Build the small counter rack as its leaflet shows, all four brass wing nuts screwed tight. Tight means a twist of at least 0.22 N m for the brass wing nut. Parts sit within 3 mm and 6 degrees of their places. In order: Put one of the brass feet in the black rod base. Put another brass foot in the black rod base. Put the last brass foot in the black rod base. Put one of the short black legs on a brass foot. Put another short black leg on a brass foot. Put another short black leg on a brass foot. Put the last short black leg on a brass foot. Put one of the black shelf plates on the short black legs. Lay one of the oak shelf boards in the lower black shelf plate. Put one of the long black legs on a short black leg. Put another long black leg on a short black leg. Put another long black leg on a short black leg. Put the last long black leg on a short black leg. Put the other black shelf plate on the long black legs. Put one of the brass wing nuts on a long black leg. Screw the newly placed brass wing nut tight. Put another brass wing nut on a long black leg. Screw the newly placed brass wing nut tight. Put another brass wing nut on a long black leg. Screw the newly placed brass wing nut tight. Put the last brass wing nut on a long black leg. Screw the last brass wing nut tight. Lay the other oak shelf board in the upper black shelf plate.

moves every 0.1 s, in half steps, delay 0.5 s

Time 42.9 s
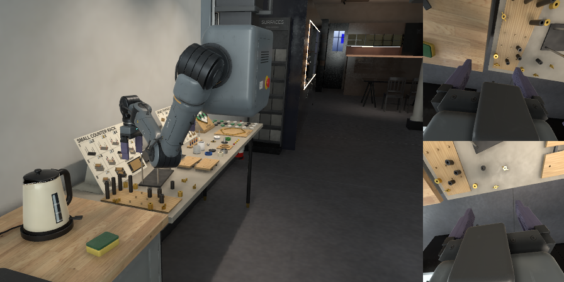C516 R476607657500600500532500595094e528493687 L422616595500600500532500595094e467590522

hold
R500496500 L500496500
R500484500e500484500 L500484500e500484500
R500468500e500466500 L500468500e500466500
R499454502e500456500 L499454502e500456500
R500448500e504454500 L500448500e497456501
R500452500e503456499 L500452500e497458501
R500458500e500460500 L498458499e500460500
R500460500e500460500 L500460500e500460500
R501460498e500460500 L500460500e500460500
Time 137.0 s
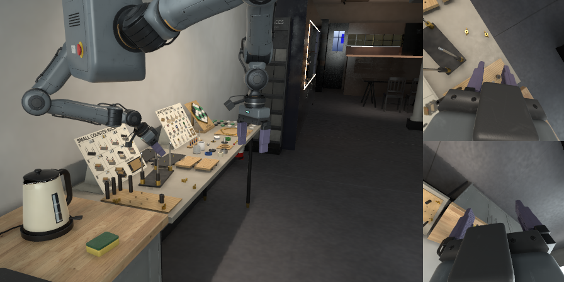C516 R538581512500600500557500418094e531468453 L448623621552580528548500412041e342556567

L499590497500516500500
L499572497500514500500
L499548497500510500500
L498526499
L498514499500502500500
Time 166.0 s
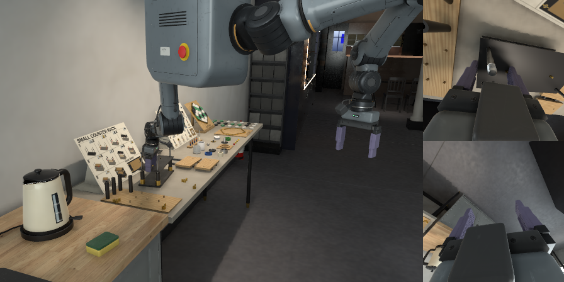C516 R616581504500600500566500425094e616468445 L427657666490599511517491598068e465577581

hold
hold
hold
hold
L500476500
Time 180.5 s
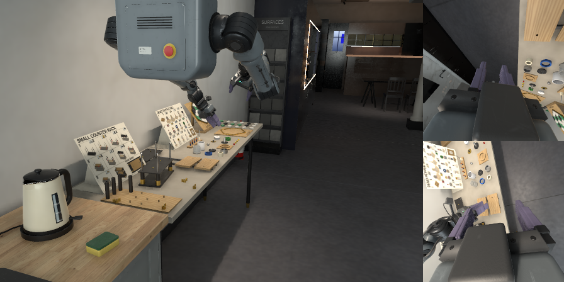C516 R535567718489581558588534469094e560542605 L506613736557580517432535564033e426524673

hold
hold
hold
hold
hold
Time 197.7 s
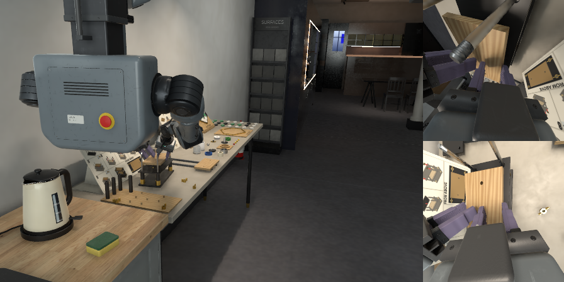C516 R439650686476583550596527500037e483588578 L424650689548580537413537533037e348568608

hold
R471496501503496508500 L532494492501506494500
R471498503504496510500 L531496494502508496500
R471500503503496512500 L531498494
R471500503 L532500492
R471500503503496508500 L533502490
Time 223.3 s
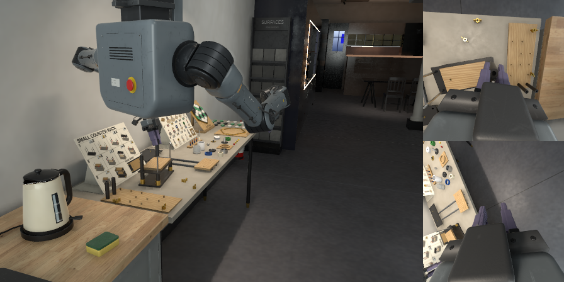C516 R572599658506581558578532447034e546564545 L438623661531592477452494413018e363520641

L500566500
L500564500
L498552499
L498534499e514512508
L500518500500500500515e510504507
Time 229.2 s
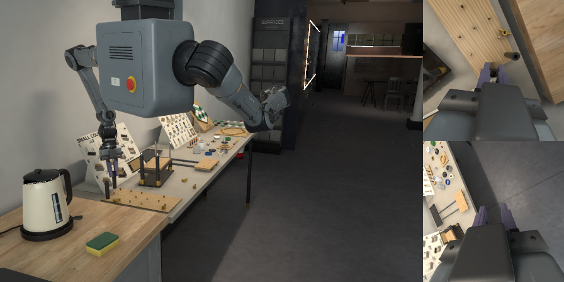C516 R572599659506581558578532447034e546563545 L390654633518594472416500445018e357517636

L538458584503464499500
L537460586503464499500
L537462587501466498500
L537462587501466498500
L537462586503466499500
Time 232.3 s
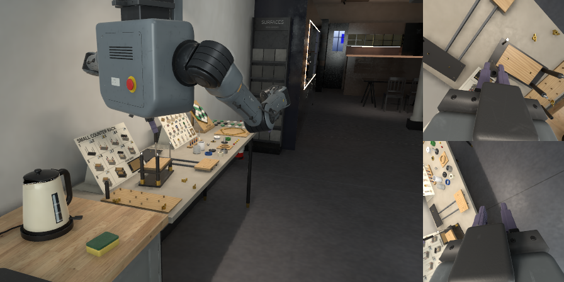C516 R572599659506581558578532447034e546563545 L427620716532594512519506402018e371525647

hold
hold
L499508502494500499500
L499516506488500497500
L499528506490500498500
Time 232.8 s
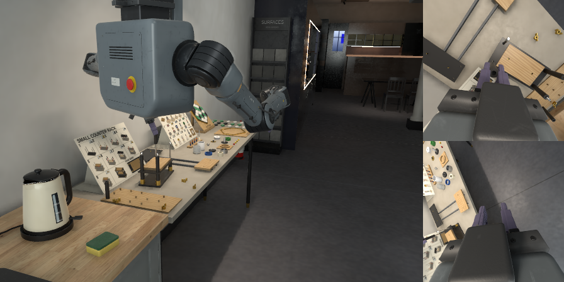C516 R572599659506581558578532447034e546563545 L427623716532594513519507402018e372526647

L499540502496500498500
L500556500
L500566500
L499562502
L501550503
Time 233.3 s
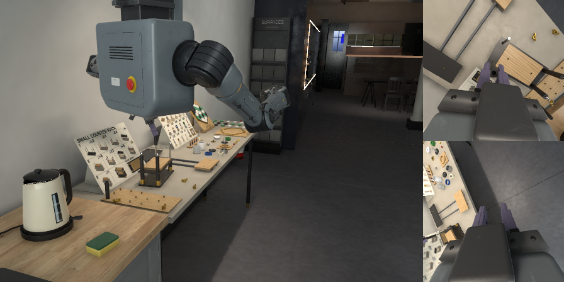C516 R572599659506581558578532447034e546563545 L426625717534594507520501402018e375528649

L502532501
L502520501500500500515
hold
hold
hold
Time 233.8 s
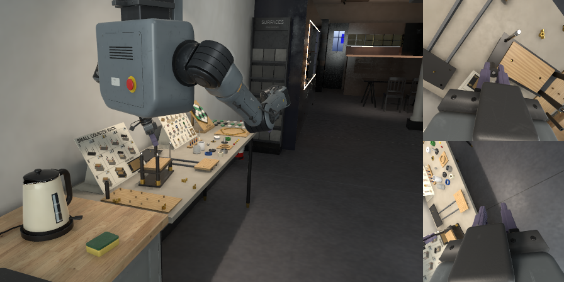C516 R572599659506581558578532447034e546563545 L426641717534594506519500402018e382536651

hold
hold
hold
hold
L478482495
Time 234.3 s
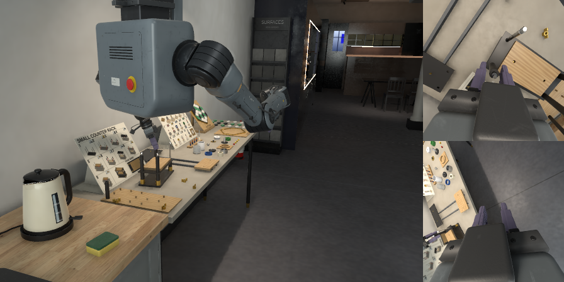C516 R572599659506581558578532447034e546563545 L427645717534594506519499402033e384539651

L460466487500500500506
L447462471500506500500
L449472452500516500500
L456490429500526500500
L463506413500532500500
L466516405498534499500
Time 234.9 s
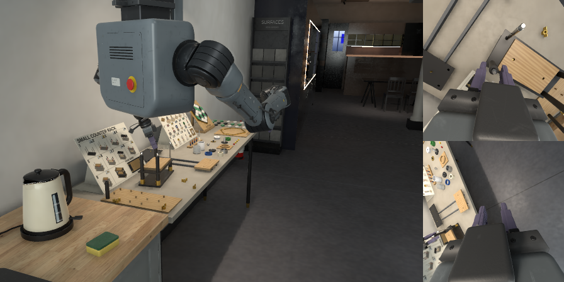C516 R572599659506581558578532447034e547563545 L422641716534594507519500402033e379536650

L464516406498536499500
L466514407500536500500
L466514407500536500500
L466516407500536500500
L464516406500534500500
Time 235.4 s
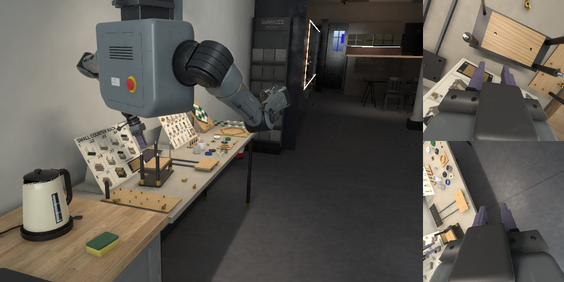C516 R572599659506581558578532447034e546563545 L412639699534594500499500400039e367526644

L464516406498534499500
L463516404498536499500
L465516404500536500500
L464516406500536500500e488488488
L464516406500536500500
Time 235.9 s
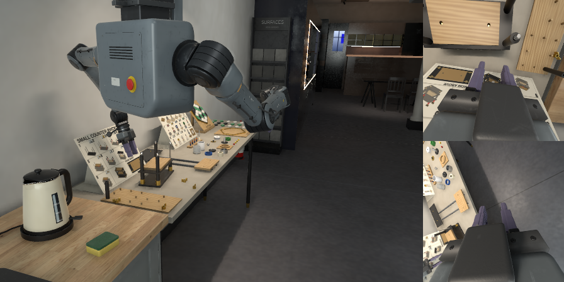C516 R572599659506581558578532447034e546563545 L402643673532594488465500406039e360517639

L464516406500534500500
L464514406499534502500
L467512414499532502500
L473510432500526500500
L481508453500518500500
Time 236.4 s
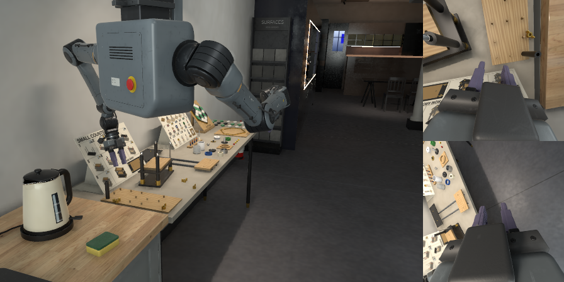C516 R572599659506581558578532447034e546563545 L392647647526594478435500424039e357512635

L489504474500510500500
L495502487500504500500
hold
hold
hold
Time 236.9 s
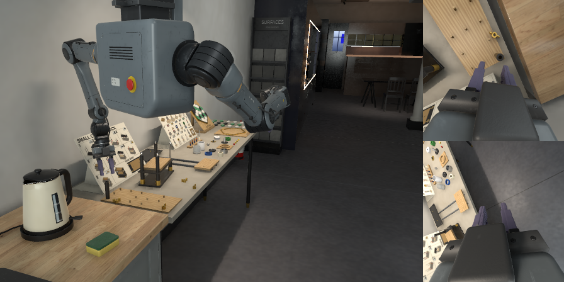C516 R572599659506581558578532447034e547563545 L383651624518594472416500445039e356511635

L508520491
L515542480
L515548480
L507540488500500500500
L502528494
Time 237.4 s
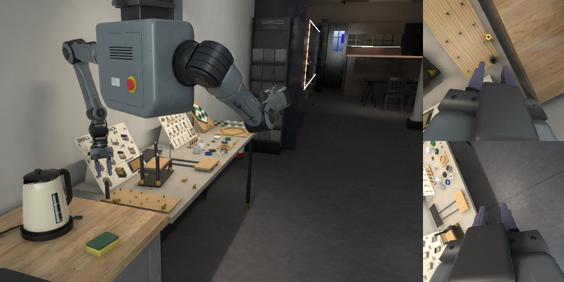C516 R572599659506581558578532447034e547563545 L382651622517594471415500448039e356511635

L502516496
L500508500
hold
hold
L500500500500500500461
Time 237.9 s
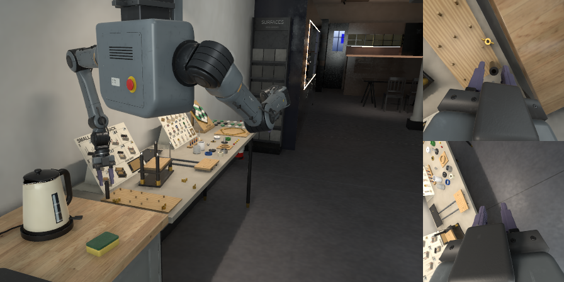C516 R572599659506581558578532447034e546563545 L385661618518594471415500448039e358520637

hold
hold
hold
hold
hold
hold
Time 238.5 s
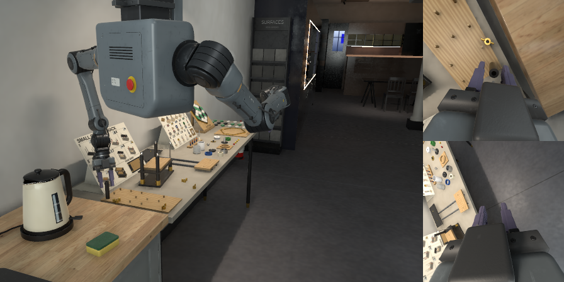C516 R572599659506581558578532447034e546563545 L385663618517594471415500448039e359522637

hold
L501474503
L502448510
L507440535500490500500
L514444558499478497500
L518454580499472497500
L520464591501470498500
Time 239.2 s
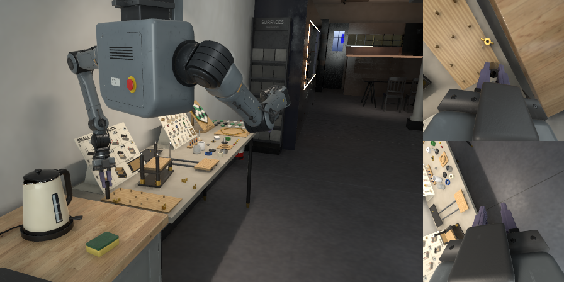C516 R572599658506581558578532447034e546563545 L385661618517594471415500448018e358520637

L523468599501468498500
L521468598501468498500
L520468596501468498500
L520468596501466498500
L524468597501466498500
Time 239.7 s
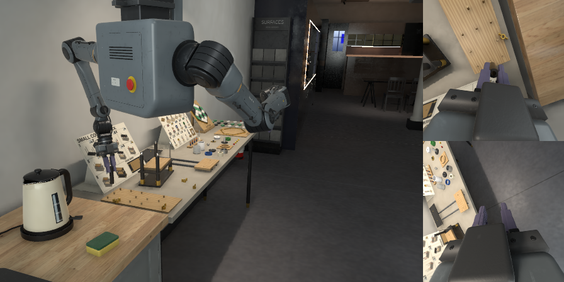C516 R572599659506581558578532447034e546563545 L388648632523594474425501434018e356510634

L527468594501468498500
L536468589501468498500
L546468585501466498500
L558468579501466498500
L564468573500466500500
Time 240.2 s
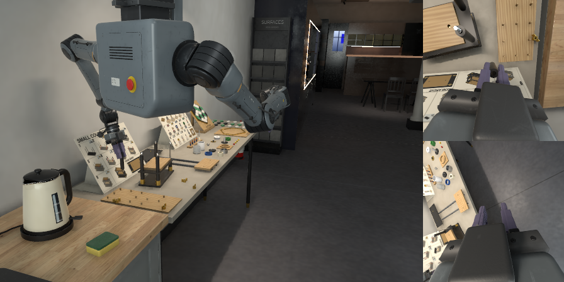C516 R572599659506581558578532447034e546563545 L394639659531594484449502414018e356508634

L573468564500466500500
L578468557503468499500
L579468555503468499500
L580468558501468498500
L579468560501468498500
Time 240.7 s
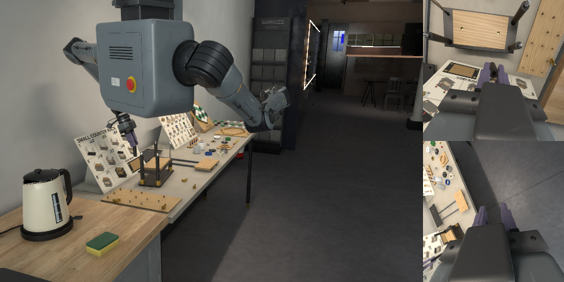C516 R572599659506581558578532447034e546563545 L408629685536593496482502402018e358512637

L577468559501468498500
L574468556501468498500
L570472549501472498500e544522530
L552488537501478498500e539518525
L533502525500486500500
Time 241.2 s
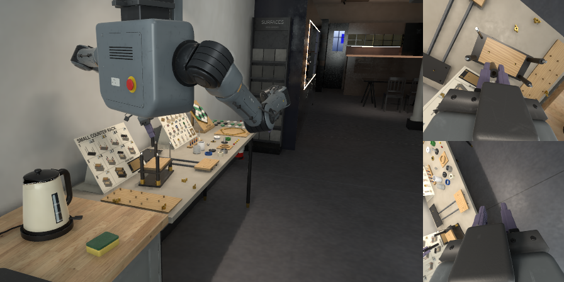C516 R572599659506581558578532447034e546563545 L430620701537593508513503401018e364520642

L514514508500494500500
L506510502
hold
hold
hold
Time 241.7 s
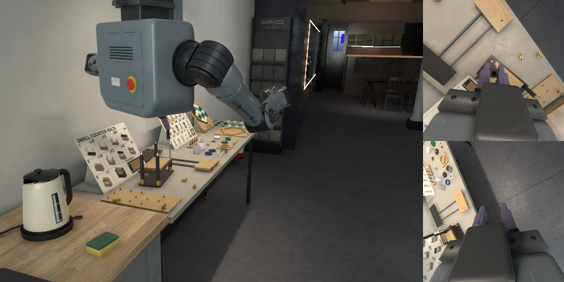C516 R572599659506581558578532447034e546563545 L445615712535592516535503406018e373526648

L500502500
L502506501
L502510501499500502500
L499510502
L499510502
L500512500
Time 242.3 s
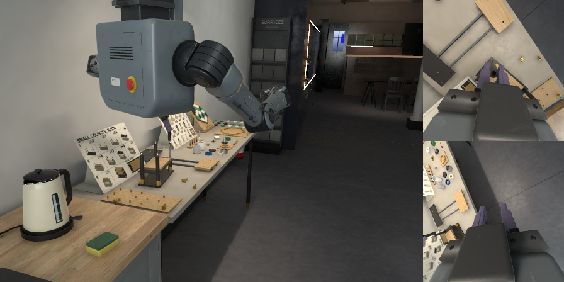C516 R572599659506581558578532447034e546563545 L446617713535592517536503407018e375528649

L501512498
L499510497
L498510499
L499510497
L501510498
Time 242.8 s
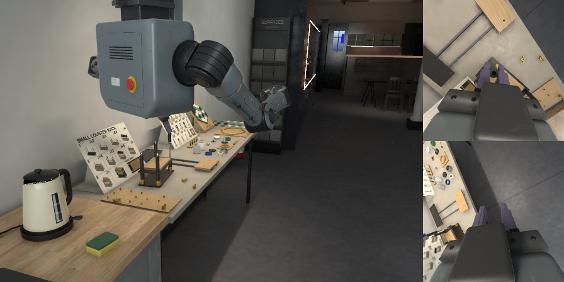C516 R572599659506581558578532447034e546563545 L447619713534592517536503407018e376529649

hold
hold
L498502499
L501508503494500504500
L503516503491500507500
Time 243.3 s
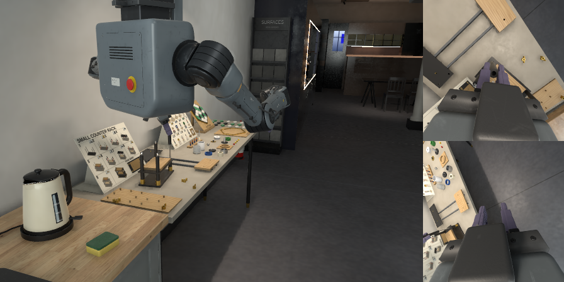C516 R572599659506581558578532447034e546563545 L447622713535592517536504407018e376530649

L503526503493500506500
L503538503
L502556501
L502566501
L500564500
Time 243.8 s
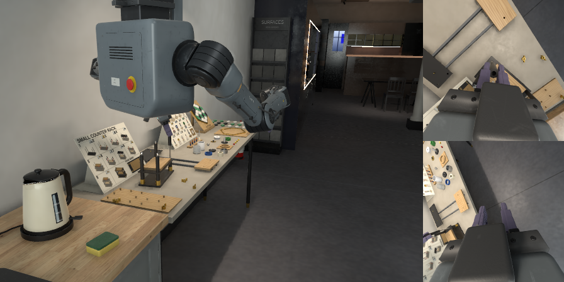C516 R572599659506581558578532447034e546563545 L447625713532594513536501407018e380532651

L500552500
L500534500
L500516500498500499515
L500506500
L500502500
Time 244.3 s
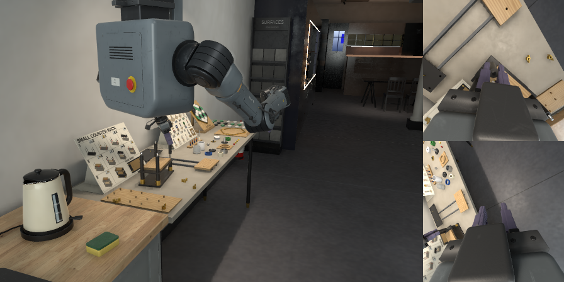C516 R572599659506581558578532447034e546563545 L447638714531594512536500407018e385538652

hold
hold
hold
hold
hold
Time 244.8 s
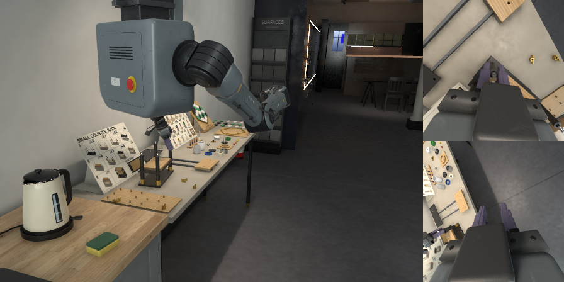C516 R572599659506581558578532447034e546563545 L447644714531594511536499407018e388542652

L487486495
L472472490
L460462487
L461460485
L469470487500500500500
L480480491
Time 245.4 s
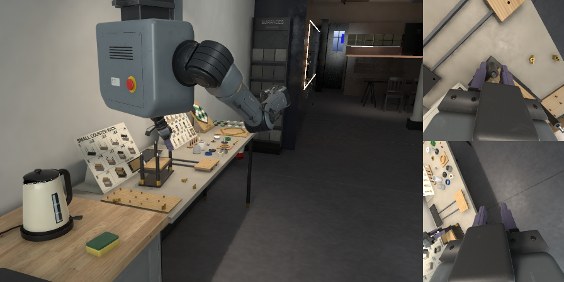C516 R572599659506581558578532447034e546563545 L447644713532594511536499407033e388542652

L491488496
L496494498
L498498499
hold
hold
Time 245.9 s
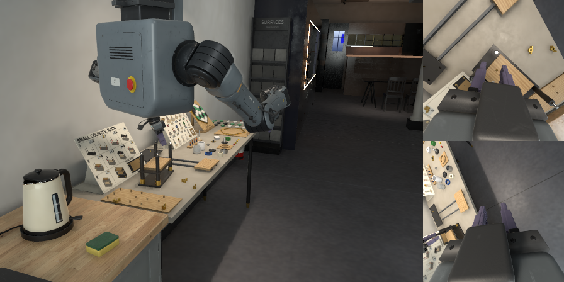C516 R572599659506581558578532447034e546563545 L438635710531594512536500407033e377534649

L500498500
R500492500e500492500 L500492500e500486500
R500476500e500476500 L500478500e502472501
R499460502e500462500 L502462501e500462500
R500450500e499456502 L500452500e496456498
R500450500e499456502 L500450500e496454498
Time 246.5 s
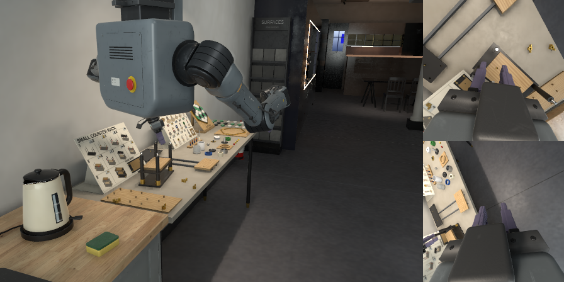C516 R572599659506581558578532447034e546563545 L437634710531594512536500407033e376533648

R500456500e499458502 L500454500e498456499
R500460500e500458500 L500458500e500458500
R500458500e500458500 L500458500e500458500
R500458500e500458500 L500460500e500460500
R500464500e501460498 L500464500e500462500
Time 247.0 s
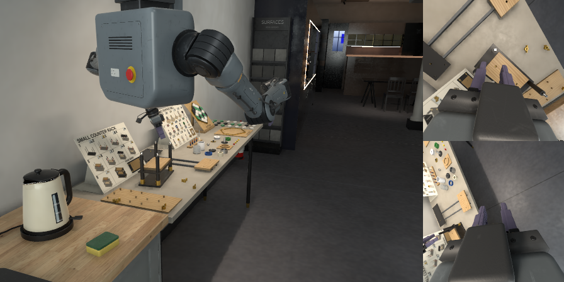C516 R572590659506581558578532447034e546556545 L437625709531594512536500407033e375525648

R498476499e501464498 L500476500e504466502
L500490500
hold
hold
L500498500
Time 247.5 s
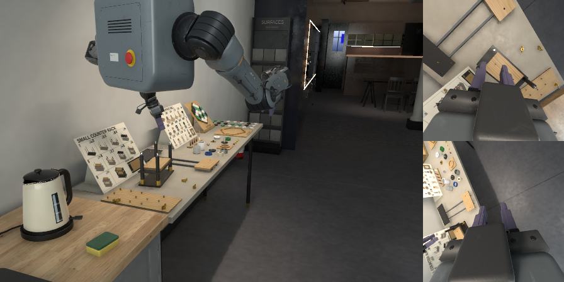C516 R572577659506581558578532447034e547542545 L436612710531594512536500407033e375511648

hold
B500501499
B499506493
B497514481
B495524468
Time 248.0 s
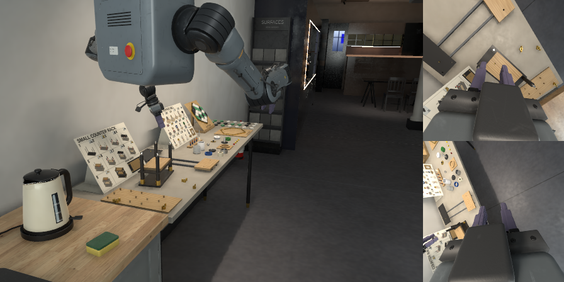C516 R572576658506581558578532447034e547540544 L437611709531594512536500407033e376509649

B493534456
B492542446
R499500502 B492549438
B492554432
B491557427
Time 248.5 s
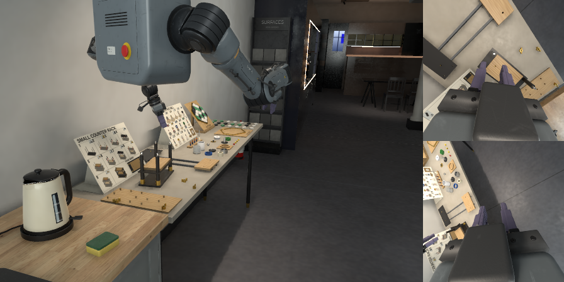C516 R574576656509581558576532444034e545540544 L440611712532594511532500405033e377509652

B491558425
B491557425
B492555428
B492552432
B492547439
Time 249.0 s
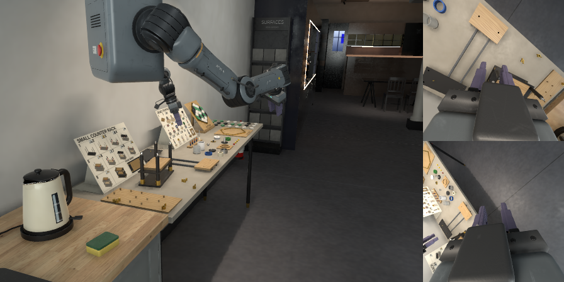C516 R580576642521581555562532428034e528540539 L463611727533594503510500401033e386509681

B493540448
B494532459
B496523470
B497514482
hold
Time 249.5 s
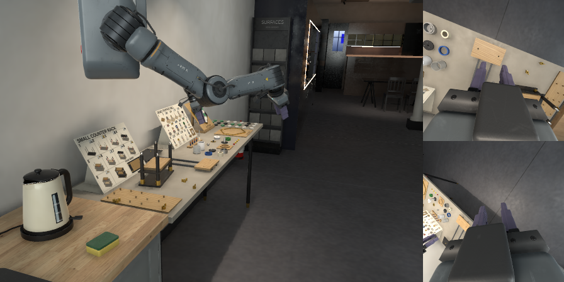C516 R584576622537581546538532413034e501540539 L497611737533594493480500402033e413509718

hold
hold
hold
hold
L481508503502514501540
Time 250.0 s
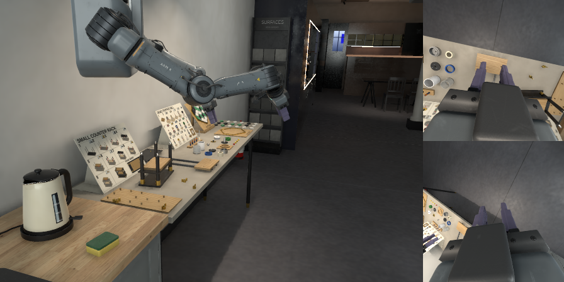C516 R584576615541581542529532410034e493540541 L509611739532594490471500404033e423509728

L463518506504530500540
L453522508504536500540
L451522507504536500540
L451522507504536500534
L452522506504538500500
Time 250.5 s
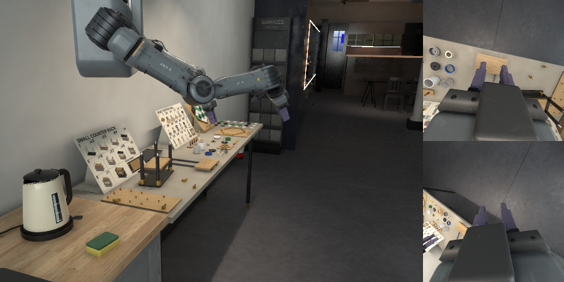C516 R584576615541581542529532410034e493540541 L508611738532594490470500405033e423509728

L452522506504538500500
L451520507504536502500
L451520507504536502500
L453522508504536500500
L454522506504536500500
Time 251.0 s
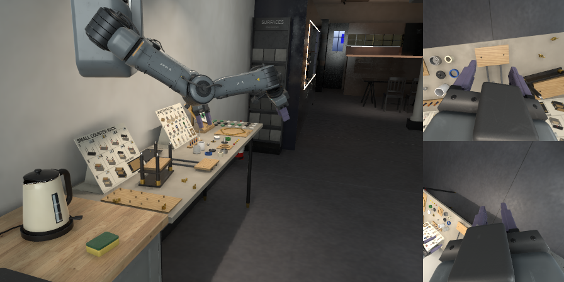C516 R584576615541581542529532410034e493540541 L495617741527595484439504421080e419507729

L452522506504536500500
L451522507504536500500
L450522509506536501500
L453520508506536501500
L453520508504536502500
